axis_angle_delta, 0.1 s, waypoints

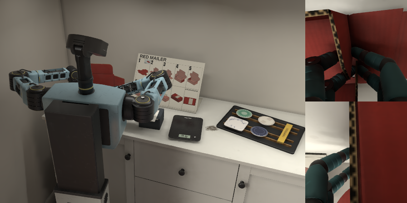R 547 26 39, 75 12 -65, -14 99 2, 7, tips 18 -10 130, 19 13 129, -19 11 131, -19 -10 130. L 496 254 16, 2 0 -100, -1 100 0, 0, tips 18 -2 126, 19 -15 128, -19 -6 129, -19 7 130. Base. Camera -1089 -471 1056, 85 14 -51, 17 -99 1

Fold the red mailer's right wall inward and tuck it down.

right position: 0.4 0.3 -1.6; rotation: -0.15 -0.98 -0.11 3.4; gripper: 0.0; thumb: 0.0 0.5 -0.2; index: 0.0 0.0 0.0; middle: 0.0 -0.7 -0.3; ring: 0.0 0.5 -0.2
left position: -0.1 0.1 -1.1; rotation: 0.27 0.92 -0.29 1.0; thumb: 0.0 -1.3 -0.9; index: 0.0 1.7 -0.7; middle: 0.0 2.9 -1.9; ring: 0.0 -3.0 -2.0
base: 0.0 0.0 0.0
